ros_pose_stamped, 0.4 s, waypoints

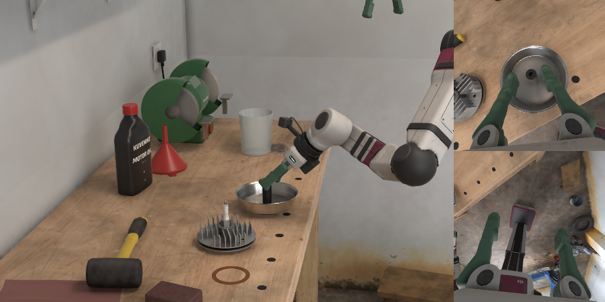R 528 9 410, 0 0 -100, 0 -100 0, 100. L 386 490 79, 63 32 -70, 46 -89 0, 42. Camera -969 1485 707, 80 -51 -31, -55 -84 -3
right_pose: {position: {x: 0.5277, y: 0.0091, z: 0.4105}, orientation: {x: 1.000, y: 0.000, z: -0.001, w: 0.000}}
right_gripper: {position: 0.1000}
left_pose: {position: {x: 0.3856, y: 0.4901, z: 0.0786}, orientation: {x: -0.897, y: -0.217, z: -0.374, w: 0.089}}
left_gripper: {position: 0.0424}

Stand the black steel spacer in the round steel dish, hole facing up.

right_pose: {position: {x: 0.5272, y: 0.0091, z: 0.4108}, orientation: {x: 1.000, y: 0.000, z: 0.000, w: 0.000}}
left_pose: {position: {x: 0.3627, y: 0.4802, z: 0.1345}, orientation: {x: -0.899, y: -0.213, z: -0.373, w: 0.087}}
left_gripper: {position: 0.0801}
